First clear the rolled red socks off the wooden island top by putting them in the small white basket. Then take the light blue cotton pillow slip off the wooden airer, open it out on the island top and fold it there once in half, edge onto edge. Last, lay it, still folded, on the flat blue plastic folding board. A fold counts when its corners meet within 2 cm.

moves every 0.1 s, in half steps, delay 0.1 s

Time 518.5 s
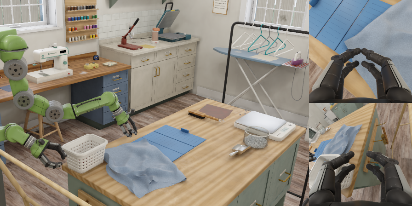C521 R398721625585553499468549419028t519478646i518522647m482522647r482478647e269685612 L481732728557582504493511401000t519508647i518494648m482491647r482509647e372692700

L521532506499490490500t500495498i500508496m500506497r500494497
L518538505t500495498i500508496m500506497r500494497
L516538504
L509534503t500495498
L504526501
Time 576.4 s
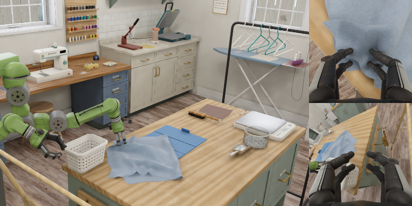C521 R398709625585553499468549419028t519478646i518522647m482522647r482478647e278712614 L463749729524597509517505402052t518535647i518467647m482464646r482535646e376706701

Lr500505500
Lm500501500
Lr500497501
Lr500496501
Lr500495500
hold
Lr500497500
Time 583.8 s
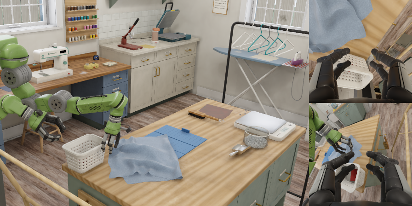C521 R398686625585553499468549419028t519478646i518522647m482522647r482478647e277687614 L454717649487599499466495406051t518533647i518467646m482467646r482533647e389668671

L510524491488534489500
L510522493490534488500
L510522493490534486500
L510522491490534486500
L510524491490534486500
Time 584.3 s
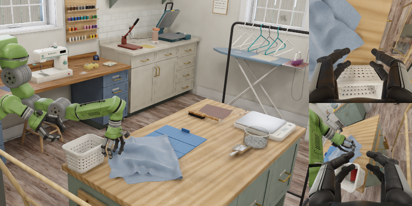C521 R398686625585553499468549419028t519478646i518522647m482522647r482478647e277687614 L458723647496600492438491422051t518533647i518467646m482467646r482533647e387678672

L510522493488534487500
L510524493488534487500
L510524493490536486500
L510524491490536486500
L510524491488536487500
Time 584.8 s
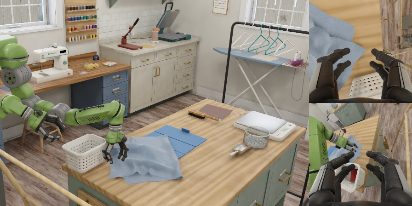C521 R398686625585553499468549419028t519478646i518522647m482522647r482478647e277687614 L462730644503598483416493446051t518533647i518467646m482467646r482533647e386685674

L510524493488534489500
L510524493490534488500
L512522492490534486500
L508522493490526488500
L503524497494516493500
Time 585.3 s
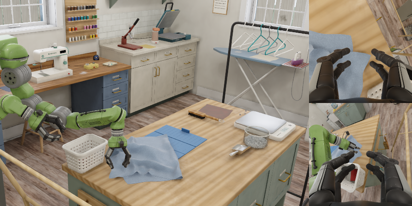C521 R398686625585553499468549419028t519478646i518522647m482522647r482478647e277687614 L465737642506596472403498474051t518533647i518467646m482467646r482533647e387690676

L499524498497508497500
L498526499
L498524499
L496526501
L498522501
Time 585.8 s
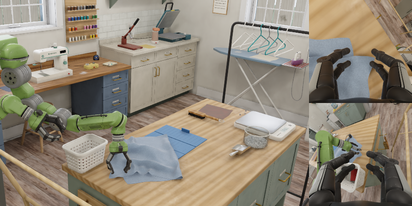C521 R398686625585553499468549419028t519478646i518522647m482522647r482478647e277687614 L466744642506595470402499480051t518533647i518467646m482467646r482533647e386692676

L498518499
L498510499
L496504499
hold
hold
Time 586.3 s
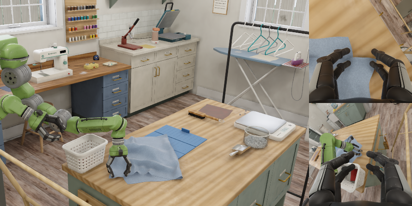C521 R398686625585553499468549419028t519478646i518522647m482522647r482478647e277687614 L466748641506595469402500479051t518533647i518467646m482467646r482533647e386693676

hold
L496502501501498498500
L496506501
L494506502501498496500
L494504502501498496500
L494504502
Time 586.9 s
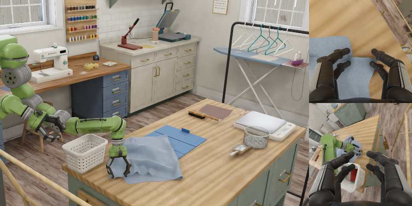C521 R398686625585553499468549419028t519478646i518522647m482522647r482478647e277687614 L465749642508595470402502478051t518533647i518467646m482467646r482533647e384695676

hold
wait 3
Lt500497500i500503500m500503500r500497500
Lt500494500i500505500m500505500r500495500
L498498501
Lt500494500i500505500m500505500r500495500
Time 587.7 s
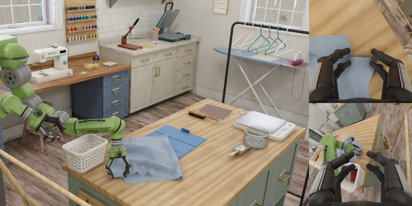C521 R398686625585553499468549419028t519478646i518522647m482522647r482478647e277687614 L465750642509595470403502478044t518530647i518470646m482470647r482530647e384695676

Lt500494500i500505500m500505500r500495500
L498498499t500494500i500505500m500505500r500495500
Lt500494500i500505500m500505500r500495500
Lt500494500i500505500m500505500r500495500
Lt500494500i500505500m500505500r500495500
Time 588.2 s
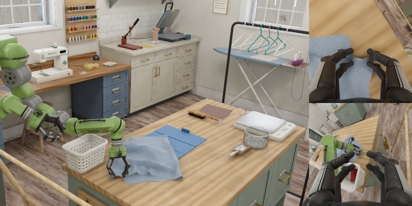C521 R398686625585553499468549419028t519478646i518522647m482522647r482478647e277687614 L465750642509595470403502478028t518521647i518477646m482476647r482524647e384695676

Lt500494500i500505500m500505500r500495500
Lt500494500i500505500m500505500r500495500
Lt500494500i500505500m500505500r500495500
Lt500494500i500505500m500505500r500495500
Lt500494500i500505500m500506500r500495500
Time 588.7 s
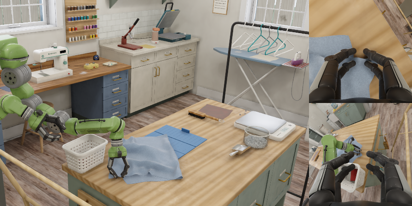C521 R398686625585553499468549419028t519478646i518522647m482522647r482478647e277687614 L465750642509595470403502478012t518511647i518484646m482482647r482517647e384695676

Lt500494500i500505500m500506500r500495500
Lt500494499i500505500m500506499r500494499
Lt500494499i500505500m500507499r500494499
Lt500495500i500505500m500507499r500494500
L498498501i500505500m500507499r500494500
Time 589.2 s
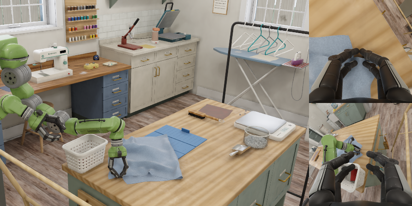C521 R398686625585553499468549419028t519478646i518522647m482522647r482478647e277687614 L465750642509595470403502478000t518503647i518490647m482486648r482513647e384695676

L500498500i500506499m500508499r500493499
L502500501i500508499m500508499r500491499
L502500501i500508499m500508499r500496499
L502500501i500509499m500507499r500498499
L502498501i500509498m500507499
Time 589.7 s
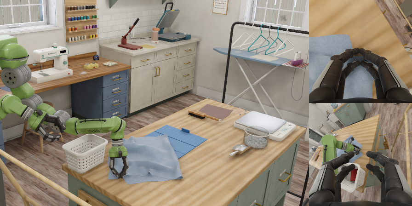C521 R398686625585553499468549419028t519478646i518522647m482522647r482478647e278687614 L466750642509595470403502478000t518504648i518491649m482493647r482507648e385694676

L502498501t501492497i500511495m500507497r500491497
L502498501t501482490i500526485m500521488r500475488
L504498501t500471481i500540471m500534475r500461474
L504498501t500464473i500548459m500543463r500454462
L502498501
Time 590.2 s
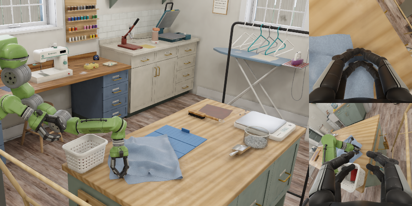C521 R398686625585553499468549419028t519478646i518522647m482522647r482478647e277687614 L468750642509595470403502478000t518502648i518493648m482496647r482506647e387693676

L502498501t500466474
L502496501
L502496501
L502498501
L502498501
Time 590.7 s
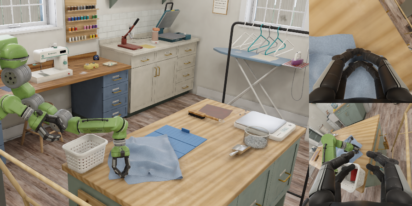C521 R398686625585553499468549419028t519478646i518522647m482522647r482478647e277687614 L469750643509595470403502478000t518501647i518493648m482496646r482505647e388693676

L502498499
L502496499
L502496499
hold
hold
